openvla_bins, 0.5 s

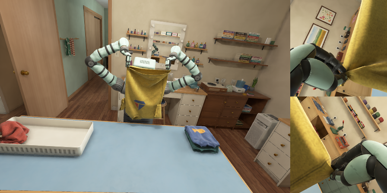R -128 -223 941, -8 99 7, 48 10 -87, 0, tips 11 36 104, 19 46 106, 3 42 104. L 176 -203 980, -6 100 -7, 54 9 84, 0, tips 14 -38 101, 17 -50 104, 4 -49 104. Base. Camera 1514, 11 -91 -41

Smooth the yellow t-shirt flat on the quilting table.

129 129 128 128 128 128 2 128 128 128 128 128 128 128 128 128 128 128 128 128 128 128 0 128 128 128 128 128 128 128 128 128 128 128 128
